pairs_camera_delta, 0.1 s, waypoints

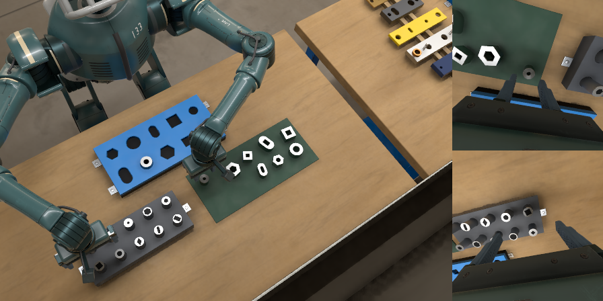R -329 248 1097, -7 41 91, -84 47 -27, 110. L -64 63 1272, -6 40 91, -84 48 -27, 45. Base. Camera 1253, 6 -41 -91

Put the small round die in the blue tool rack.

R: position x=+0 y=+0 z=+0 rotation rx=-0.2 ry=+0.3 rz=+0.4 | L: position x=-2 y=+15 z=+28 rotation rx=+0.0 ry=+0.0 rz=-0.5 | base forward=+0 left=+0 turn_left=+0.0
